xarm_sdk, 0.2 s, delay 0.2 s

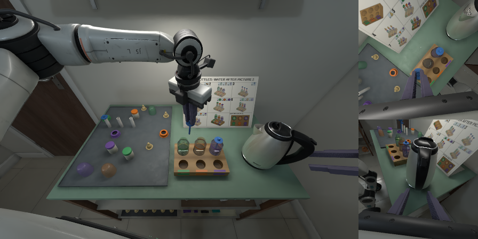R 470 -437 129, 28 67 -68, 92 -38 0, 55. L 488 43 231, 15 -8 -99, -50 -86 -1, 12. Base. Head 12 44. Camera 150 17 557, 70 15 -69, 21 -98 0
right.set_servo_cartesian([470.1, -437.3, 128.8, -180.0, -46.8, 67.4])
right.set_gripper_position(367)
left.set_servo_cartesian([488.2, 42.8, 231.0, -179.7, -9.7, -30.2])
left.set_gripper_position(80)
base.move(0.0, 0.0, 0.0)
head.move(11.9, 44.0)

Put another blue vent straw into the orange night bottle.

right.set_servo_cartesian([470.1, -437.2, 128.9, -180.0, -46.9, 67.4])
left.set_servo_cartesian([478.6, -11.6, 226.4, -179.9, -9.9, -30.6])
left.set_gripper_position(62)
head.move(11.8, 44.0)
